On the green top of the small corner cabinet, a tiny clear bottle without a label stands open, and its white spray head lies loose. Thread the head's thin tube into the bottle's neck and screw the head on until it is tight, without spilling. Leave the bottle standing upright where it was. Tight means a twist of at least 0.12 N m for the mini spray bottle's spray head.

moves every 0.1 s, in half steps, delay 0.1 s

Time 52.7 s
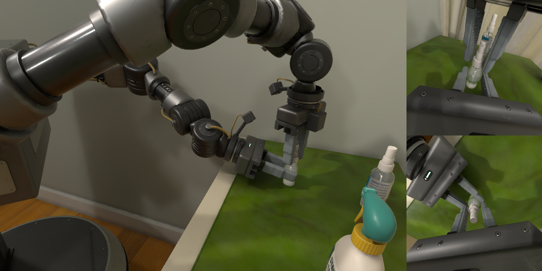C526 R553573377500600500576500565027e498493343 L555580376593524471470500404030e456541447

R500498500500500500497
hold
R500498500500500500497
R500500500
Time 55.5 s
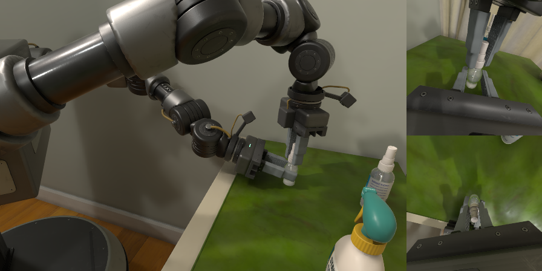C526 R553573377500600500507500400021e501498343 L555580376593524471470500404030e456541447

R500500500500584500500e499498498
R500500500500584500500
R500500500500584500500e499498498
R500500500500584500500e497496499
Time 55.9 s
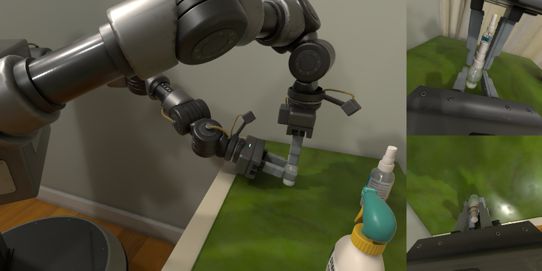C526 R553573377500600500453500412021e501499343 L555580376593524471470500404030e456541447

R500500500500584500500
R500500500499584498500e499500498
R502502499500584500500
R502500499500584500500e497496499
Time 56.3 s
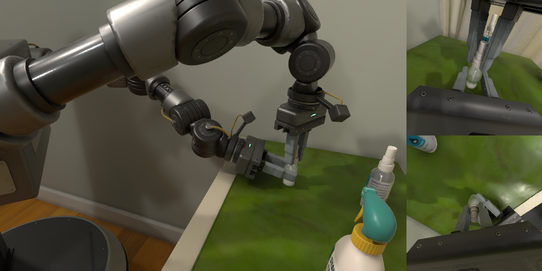C526 R553573377500600500413500450021e501499343 L555580376593524471470500404030e456541447

R502500499500584500500
R500500500499584498500e499496496
R500500500499584498500e500498496
R500500500500584500500
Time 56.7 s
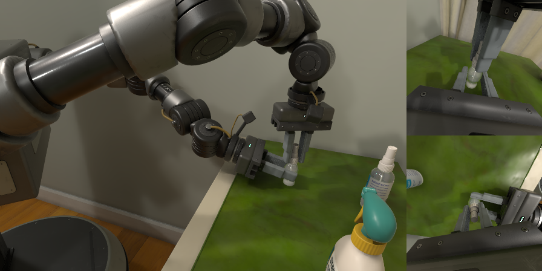C526 R553573377500600500400500504021e500498343 L555580376593524471470500404030e456541447

R502500499500584500500e499500496
R502500499500584500500
R500500500499584498500e498496494
R500500500499584498500
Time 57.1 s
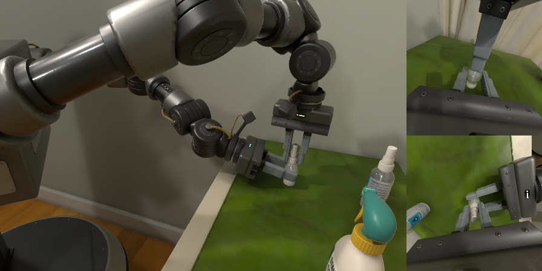C526 R553573377499600500418500557021e501499343 L556580376593524471470500404030e456541447

R499498498499582498500e498492494
R502500499500584500500
R502500499500584500500e497496497
R502500499499578498500
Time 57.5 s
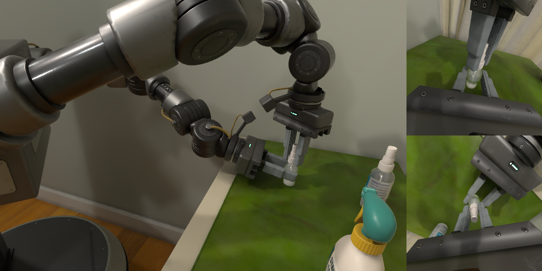C526 R553573377499600500461500592021e501499343 L556580376593524471470500405030e456541447

R500500500499570498500
R500500500499556498500
R502500499500540500500
R502500499500522500500
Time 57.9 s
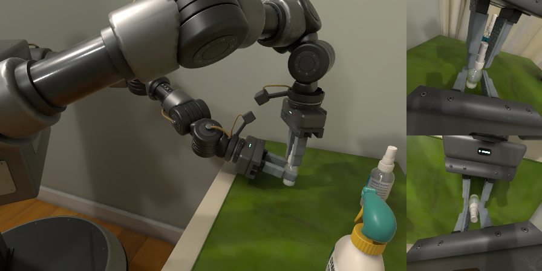C526 R553573377500600500499500600021e501500342 L555580376593524471470500404030e456541447

hold
hold
hold
R500500500499498498513
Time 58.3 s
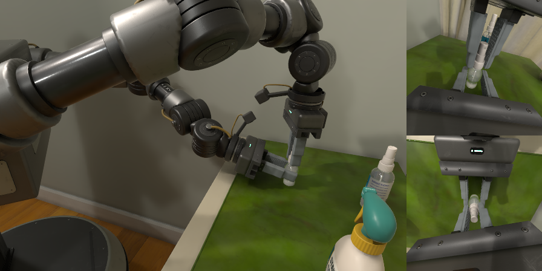C526 R553573377499600500504500600021e501500343 L556580376593524471470500405030e456541447

hold
hold
hold
R501498502500492500500
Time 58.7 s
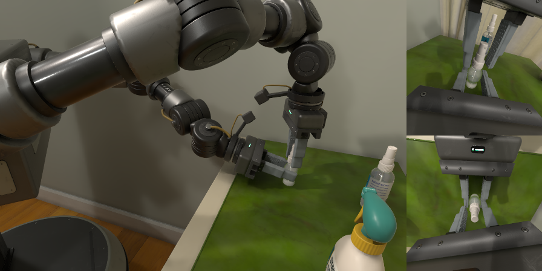C526 R553573377500600500503500600034e501500342 L555580376593524471470500404030e456541447

R501500502500476500500
R500500500500456500500
R500500500500434500500e492484497
R500498500500418500500
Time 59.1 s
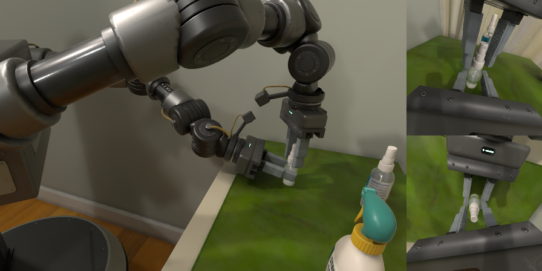C526 R553573377500600500477500597034e501499342 L555580376593524471470500404030e456541447

R498498501500404500500
R498498501500398500500
R499500498500394500500
R500498500500394500500e496492501
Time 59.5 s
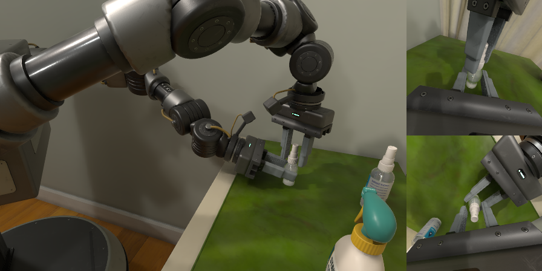C526 R553573377500600500422500562034e499495343 L555580376593524471470500404030e456541447

R500498500500396500500
R501500502500394500500e501502502
R500500500500394500500e501502502
R500500500500394500500e502506499
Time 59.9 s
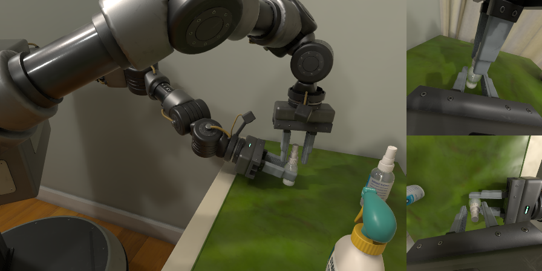C526 R553573377500600500400500497034e499495343 L555580376593524471470500404030e456541447

R500500500500394500500
R500500500500394500500e500500500
R500498500500394500500e499502498
R499498498500394500500e502506495
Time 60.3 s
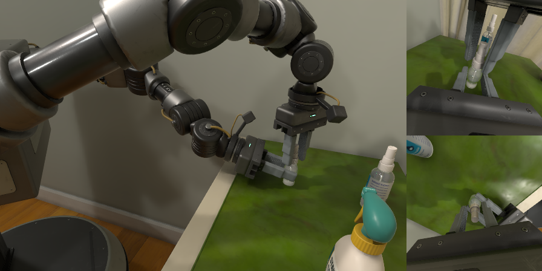C526 R553573377500600500426500433034e499495343 L555580376593524471470500404030e456541447

R499500498500394500500
R498500501500396500500e499498498
R499498503500394500500e499500503
R501500502500394500500e500504500
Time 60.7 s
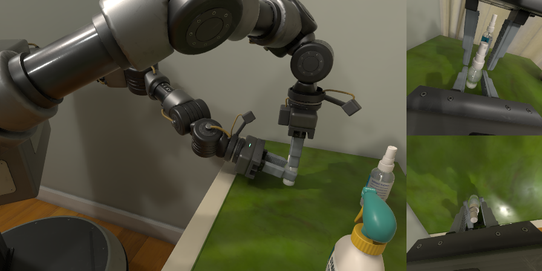C526 R553573377500600500488500401034e499495343 L555580376593524471470500404030e456541447

R501500502500394500500e500502500
R500500500500396500500e499500498
R500498500500396500500e499500496
R500500500500394500500e499502498
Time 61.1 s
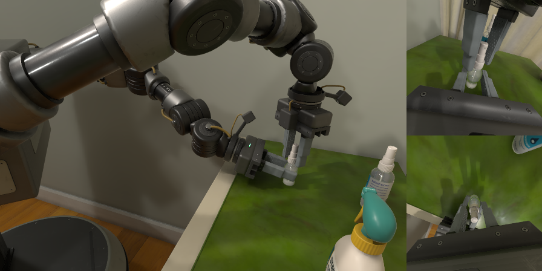C526 R553573377500600500555500416034e499495343 L555580376593524471470500404030e456541447

R500498500500392500500e500502496
R499500498500394500500
R499500498500394500500e499498496
R498500501500394500500e499500498
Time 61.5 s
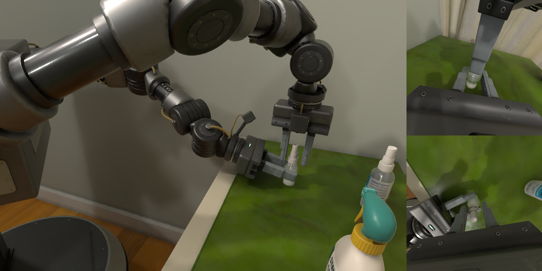C526 R553573377500600500596500473034e499495343 L555580376593524471470500404030e456541447

R498500501500394500500e501502497
R500500500500400500500e500500500
R500500500500406500500
R501500502500422500500
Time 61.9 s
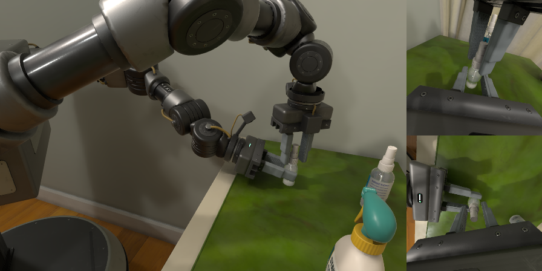C526 R553573377500600500592500539034e499495343 L555580376593524471470500404030e456541447

R500498500500438500500
R500498500500460500500
hold
hold
